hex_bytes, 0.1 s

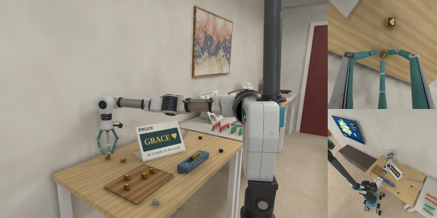R -316 507 1147, 0 100 0, -65 0 -76, 34, tips 0 -23 199, 20 12 199, -21 12 200. Base. Camera 544, 0 21 98, 100 0 0

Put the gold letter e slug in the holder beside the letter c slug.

8057FE829800800800CE3800800800800800800800800800800800800
